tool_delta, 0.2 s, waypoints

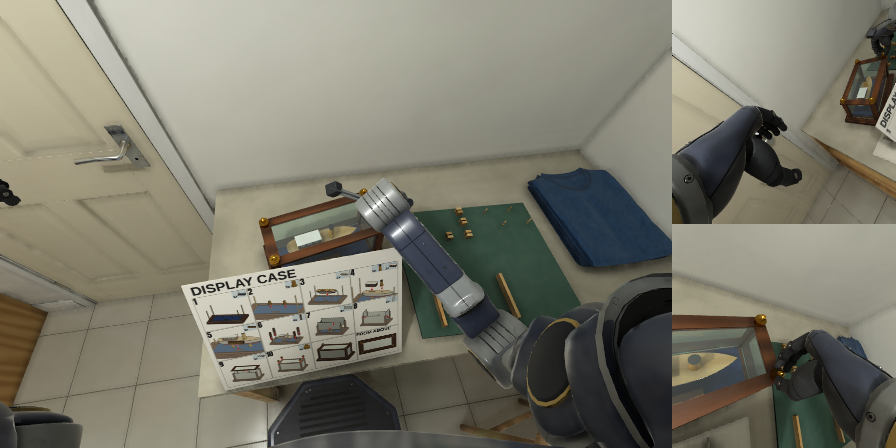R 111 593 399, 1 100 -1, 42 1 91, 10, tips 13 34 124, 24 58 124, 6 59 123, -10 42 58, -22 41 53. L -457 317 210, 8 98 19, -36 21 -91, 66, tips 15 -6 125, 21 -87 125, 4 -87 125, -12 -88 122, -27 -89 109. Base. Head -9 56. Camera 1576, 0 83 55, 100 0 0

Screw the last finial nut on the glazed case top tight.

R500500498500501501508t501496500i500506500m500505500r500500500l500499501 L500501500501500499500t500500500i500500500m500501500r500500500l500499500 B500500501 E501499
